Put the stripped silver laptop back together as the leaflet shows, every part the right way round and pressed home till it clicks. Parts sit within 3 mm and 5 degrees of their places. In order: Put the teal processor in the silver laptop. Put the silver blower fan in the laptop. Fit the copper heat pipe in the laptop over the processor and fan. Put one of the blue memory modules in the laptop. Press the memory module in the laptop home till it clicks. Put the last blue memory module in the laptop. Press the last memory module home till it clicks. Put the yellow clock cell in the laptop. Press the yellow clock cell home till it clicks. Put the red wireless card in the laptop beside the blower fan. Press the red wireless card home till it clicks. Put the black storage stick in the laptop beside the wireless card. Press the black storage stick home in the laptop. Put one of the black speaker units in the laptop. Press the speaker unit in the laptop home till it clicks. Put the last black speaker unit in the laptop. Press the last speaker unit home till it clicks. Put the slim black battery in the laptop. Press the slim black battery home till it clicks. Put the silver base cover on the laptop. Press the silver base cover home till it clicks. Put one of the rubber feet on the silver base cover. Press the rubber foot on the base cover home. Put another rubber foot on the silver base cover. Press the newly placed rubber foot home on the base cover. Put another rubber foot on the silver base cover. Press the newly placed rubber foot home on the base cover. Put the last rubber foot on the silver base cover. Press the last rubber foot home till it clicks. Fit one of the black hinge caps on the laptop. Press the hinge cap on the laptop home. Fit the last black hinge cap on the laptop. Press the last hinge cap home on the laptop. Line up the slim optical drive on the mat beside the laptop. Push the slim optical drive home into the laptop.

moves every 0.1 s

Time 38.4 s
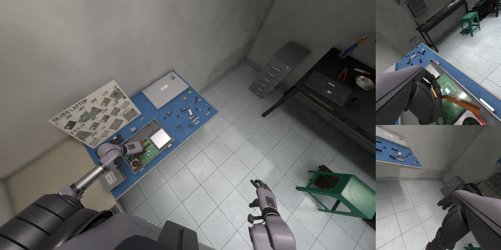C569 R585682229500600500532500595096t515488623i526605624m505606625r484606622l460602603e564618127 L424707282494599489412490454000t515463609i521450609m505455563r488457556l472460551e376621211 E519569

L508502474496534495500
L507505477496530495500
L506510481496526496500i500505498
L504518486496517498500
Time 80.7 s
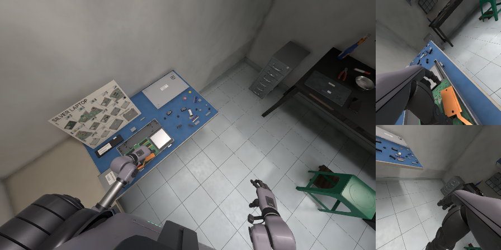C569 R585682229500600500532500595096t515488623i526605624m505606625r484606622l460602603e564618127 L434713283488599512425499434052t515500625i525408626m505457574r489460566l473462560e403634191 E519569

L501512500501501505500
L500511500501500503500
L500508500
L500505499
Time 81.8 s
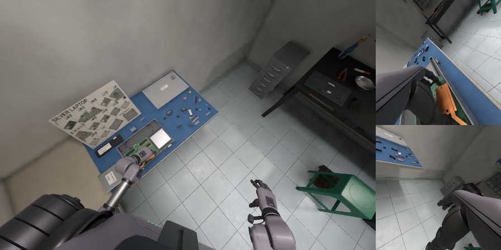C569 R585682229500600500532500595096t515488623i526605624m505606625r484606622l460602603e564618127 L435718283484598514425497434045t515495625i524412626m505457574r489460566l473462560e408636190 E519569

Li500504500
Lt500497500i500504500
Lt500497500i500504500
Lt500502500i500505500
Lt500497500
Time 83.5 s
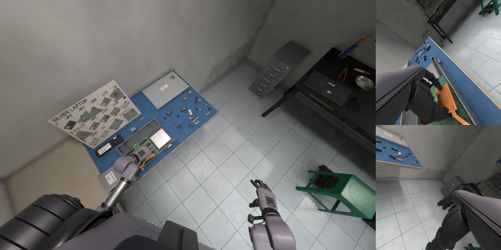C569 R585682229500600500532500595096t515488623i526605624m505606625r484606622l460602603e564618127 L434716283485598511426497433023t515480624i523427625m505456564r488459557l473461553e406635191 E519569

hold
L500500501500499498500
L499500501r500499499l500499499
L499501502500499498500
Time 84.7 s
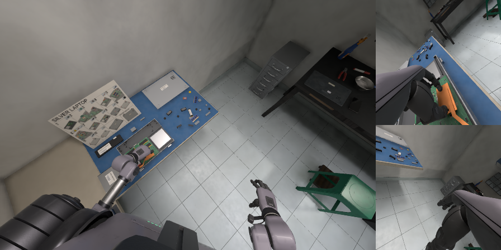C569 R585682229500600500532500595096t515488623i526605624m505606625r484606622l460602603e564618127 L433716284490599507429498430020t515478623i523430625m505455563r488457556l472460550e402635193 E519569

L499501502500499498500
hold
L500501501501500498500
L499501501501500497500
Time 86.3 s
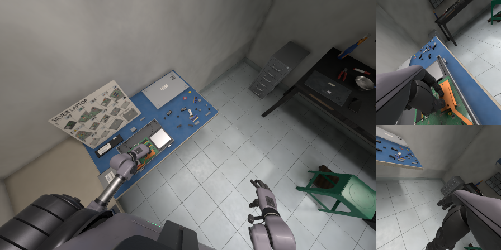C569 R585682229500600500532500595096t515488623i526605624m505606625r484606622l460602603e564618127 L433716285496600504432500427000t515463625i521444625m505456574r489460566l473463559e398634196 E519569

Lt500502500i500504501
Li499505500
L499501498500502500500t501486496i499512495r500500499
L499499496499506500500t503470488i498526485m500500497r500500497l500500498
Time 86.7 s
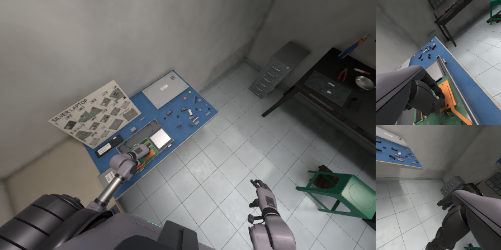C569 R585682229500600500532500595096t515488623i526605624m505606625r484606622l460602603e564618127 L432716285496600504430500428000t515460624i521452625m505456574r489460565l473463559e398634195 E519569

L498497495499510500500t506459478i497534474l500500497
L498495495499512500500t507465480i498531477m500500497r500500497
L498495494499513499500t507478488i498519487m500500497r500500497l500500498
L498495494499512499500t505495498i500501500m500500497r500500497l500500498
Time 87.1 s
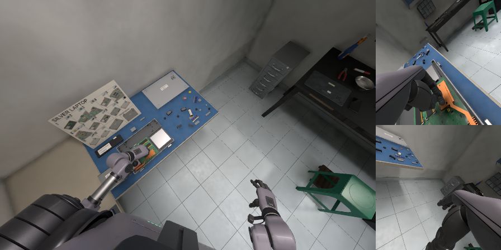C569 R585682229500600500532500595096t515488623i526605624m505606625r484606622l460602603e564618127 L432714282497600504419500441000t511445618i519466616m505455570r489460561l473463556e392631198 E519569

L498495495499512499500t504503503i501493504m500500497r500500497l500500498
L498495495499512499500t503510506i501487505m500500497r500499497l500500498
L498495495499512499500t503511505i501487505m500500497r500499497l500499498
L498495494499512499500t502510504m500500497r500499499
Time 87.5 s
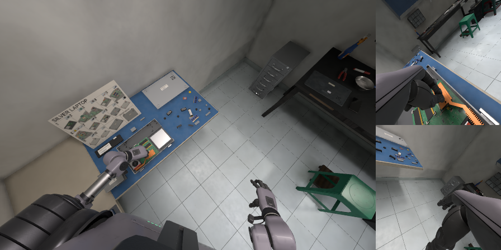C569 R585682229500600500532500595096t515488623i526605624m505606625r484606622l460602603e564618127 L431712280499600503410500456000t510448620i520459619m505455567r488459557l473462553e385627202 E519569

L499496496499510499500m500501499r500499501l500499500
Lm500501501r500499502l500499501
L500499499t501509503r500500502
hold
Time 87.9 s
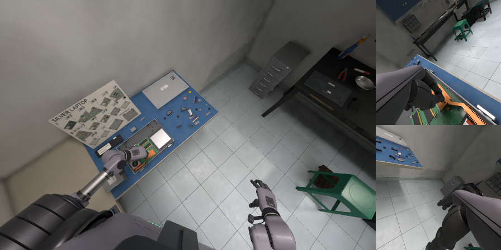C569 R585682229500600500532500595096t515488623i526605624m505606625r484606622l460602603e564618127 L431711279500600503408501462000t510449620i520459619m505456567r488459559l473461554e382625204 E519569

Lm500501501r500500501
Lt500510503i501490505r500500501
Lt498518505i501482507m500500502
Lt496527506i504459509m500500502r500501502l500500501
Lt499544503i505448503m500500505r500501503l500501503
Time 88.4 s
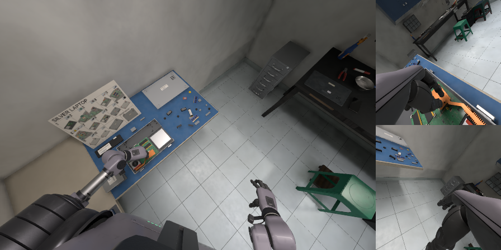C569 R585682229500600500532500595096t515488623i526605624m505606625r484606622l460602603e564618127 L431711279500600502408501462000t508461624i521445625m505456568r488459560l473461554e382625204 E519569

Lt500543498i503464499m500500505r500501505l500501504
Lt503534495i502476495m500500504l500501504
Lt505518496i501490497m500500502
L500500500500501500500t505507498r500500501
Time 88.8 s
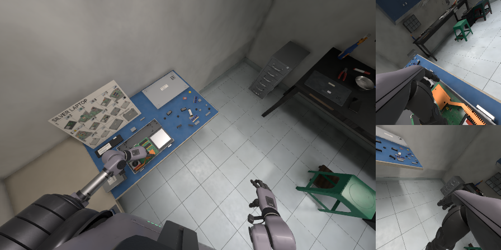C569 R585682229500600500532500595096t515488623i526605624m505606625r484606622l460602603e564618127 L431711279500600502408501462069t510510623i526396625m505456574r489460566l473462559e382625204 E519569

hold
Lt502493502i500505501
L500501500500501500500t501490502i499509501
L500501499500503500500t501488502i499511501
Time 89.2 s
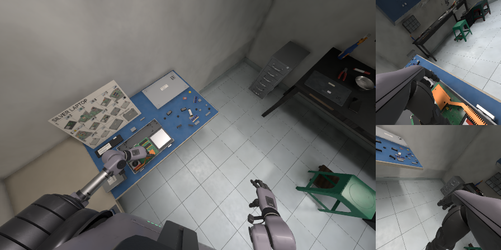C569 R585682229500600500532500595096t515488623i526605624m505606625r484606622l460602603e564618127 L431711279500600502407500463063t514506624i525400625m505456574r489460566l473462559e382625205 E519569

L499501498499505500500t501489498i499510499
L499501498499505500500t501489493i499510495
L499501498500505500500t501490489i499510490
L500501498500505499500t501491487i500510487
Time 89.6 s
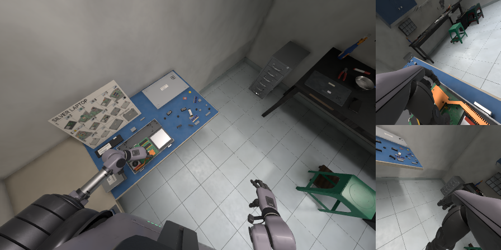C569 R585682229500600500532500595096t515488623i526605624m505606625r484606622l460602603e564618127 L431711278500600502405500469040t515491618i524416620m505456574r489460566l473462559e381625206 E519569

L499501498500505499500t500491491i499509490
L499500498499504500500t500490495i499509495
L499501498499504500500t500490498i499510498
L500501498500505500500i499506499
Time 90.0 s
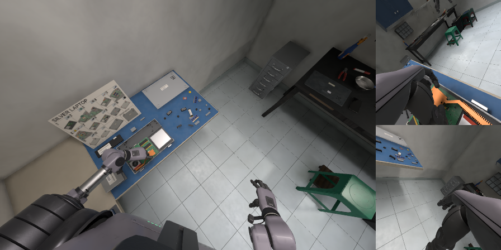C569 R585682229500600500532500595096t515488623i526605624m505606625r484606622l460602603e564618127 L430712277500600501403501475021t516479609i523428610m505456574r489460566l473462559e380624208 E519569

L499501498500505500500i500506500
L499501497499505500500t500499500i500505500
L499501498499504500500
L500501498500504499500t500499500
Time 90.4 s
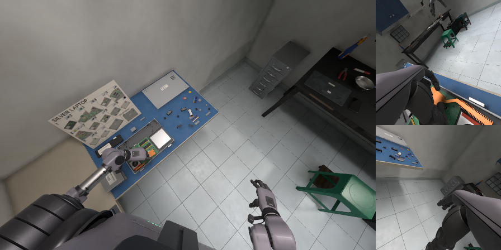C569 R585682229500600500532500595096t515488623i526605624m505606625r484606622l460602603e564618127 L430712276501600501402501482014t516475608i523435610m505456574r489460566l473462559e379625209 E519569

L500501498500505499500t500497500
L499501498499505500500t500500499i500501499
L499501498499505500500t500496498i500505498m500500498r500500498l500500499
L499501498500505500500t500498500i500499500m500500501r500500501l500500501
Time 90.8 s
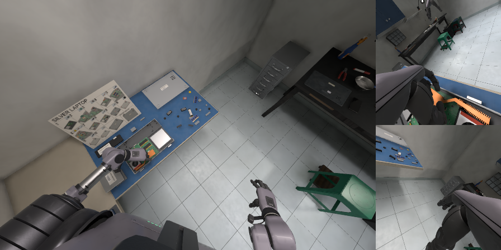C569 R585682229500600500532500595096t515488623i526605624m505606625r484606622l460602603e564618127 L430713275501600500401501489011t516473608i522437609m505456574r489460566l473462559e379625210 E519569

L499501498500504500500t500498500i500501500m500501500r500500499l500500499
L500501498500504500500t499500501i500497501m500500501r500500501l500500501
L500501498499504499500t500501501
L500501498499505499500
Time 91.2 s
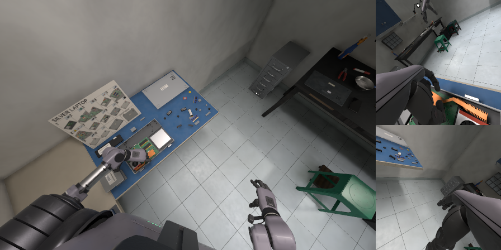C569 R585682229500600500532500595096t515488623i526605624m505606625r484606622l460602603e564618127 L430713275502600500400502495010t515471608i522436609m505457574r489460566l473462560e379625211 E519569

L499501498500505500500
L499501498500505500500
L499501497500504500500
L499501498499504500500
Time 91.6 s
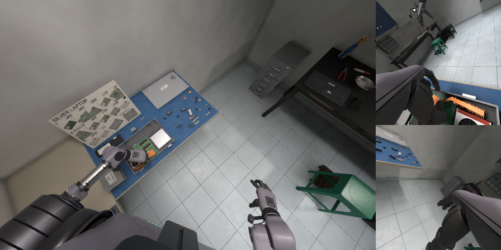C569 R585682229500600500532500595096t515488623i526605624m505606625r484606622l460602603e564618127 L429713274502600500400502502011t516472609i522435609m505457574r489460566l473462560e379625212 E519569

hold
hold
hold
L500500500
L500501500500500499500t500497499i500501500
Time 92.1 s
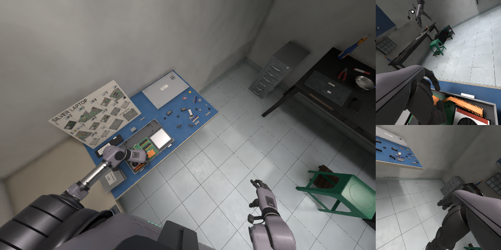C569 R585682229500600500532500595096t515488623i526605624m505606625r484606622l460602603e564618127 L429714273502600499400502504011t516472609i522435609m505457574r489460566l473462560e380626213 E519569

L500507501500501496500
L499513501499501494500t500493497i499506497m500500498r500500498l500500498
L500514501499500494500t500499500i500502500m500500501r500499500l500500499
L500512500t500497499i500504499m500500499r500500499
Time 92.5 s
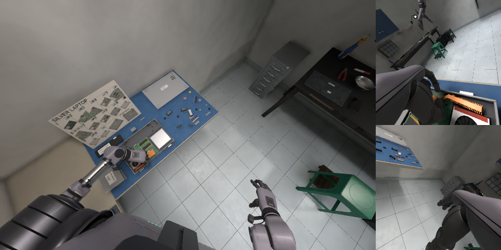C569 R585682229500600500532500595096t515488623i526605624m505606625r484606622l460602603e564618127 L429718274509600498401509505004t516467607i522440608m505457573r489460565l473462559e381628215 E519569

L500510500500500499500t500503502i500499502m500500501r500500501l500500501
L500507500t500499500i500502500
L500504500t500502501i500498501
hold
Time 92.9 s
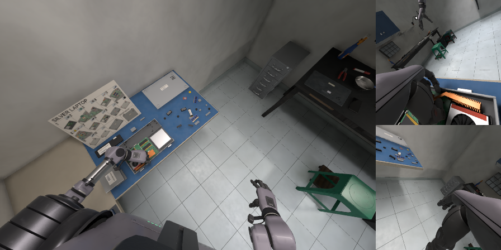C569 R585682229500600500532500595096t515488623i526605624m505606625r484606622l460602603e564618127 L429721274510600498401510505004t516468608i522440609m505457574r489460566l473462560e383630215 E519569

L500500500
hold
Lt500498500i500501500
Lt500494500i500505500
hold
